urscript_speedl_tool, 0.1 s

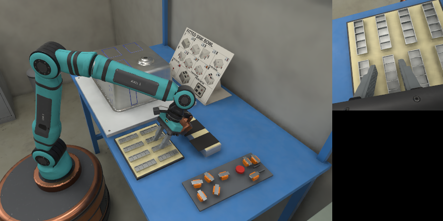R -30 760 733, -46 85 -27, -50 0 86, 42. Base. Camera 794, 0 63 78, 100 0 0

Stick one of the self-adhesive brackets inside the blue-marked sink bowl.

speedl(in_tool([0.207, -0.005, 0.048, -0.05, -0.22, -0.02]), a=5)
rq_move(158)
set_base([0.000, 0.000, 0.00])
